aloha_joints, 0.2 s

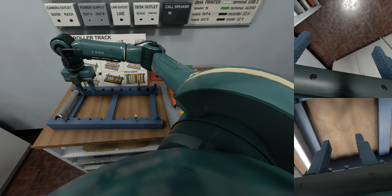R joints 83 32 -76 79 -98 99 95, 545 -175 106, 1 0 -100, -75 -66 -1, 43. L joints -25 131 31 98 126 -84 26, 433 341 256, 0 0 -100, 0 100 0, 110. Torso joints 323. Base. Head -50 45. Camera 82 -62 453, 46 -53 -71, -76 -65 0
[-0.443, 2.285, 0.538, 1.702, 2.200, -1.473, 0.446, 1.00, 1.447, 0.550, -1.322, 1.376, -1.716, 1.723, 1.650, 0.39, 0.323, 0.000, 0.000, 0.000, -0.864, 0.792]

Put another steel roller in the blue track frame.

[-0.442, 2.285, 0.538, 1.703, 2.199, -1.473, 0.447, 1.00, 1.411, 0.757, -1.300, 1.614, -1.685, 1.739, 1.673, 0.39, 0.323, 0.000, 0.000, 0.000, -0.863, 0.791]
